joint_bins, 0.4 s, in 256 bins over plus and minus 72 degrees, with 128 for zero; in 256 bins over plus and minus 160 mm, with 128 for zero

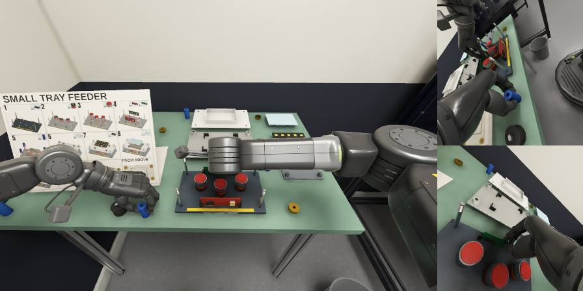R joints 96 18 -96 105 44 -89 96, 527 -9 54, 12 -2 -99, 98 -12 13, 0, tips 15 38 124, 24 51 126, 6 54 125, -10 43 56, -22 42 51. L joints 99 72 -102 120 107 -49 -36, 393 215 32, 0 0 -100, -26 96 0, 14, tips 15 -32 124, 24 -63 125, 6 -61 124, -10 -43 56, -22 -42 51. Torso joints 218. Base. Head 1 35. Camera 139 3 491, 75 1 -66, 1 -100 0

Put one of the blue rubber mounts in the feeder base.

130 128 128 129 130 128 128 35 128 122 128 128 136 128 128 133 128 128 127 130 128 128 130 134 126 130 129 130 124 133 0 128 128 128 128 128 128 128 128 128 128 128 128 128 128 128 128 128 128 128 128 128
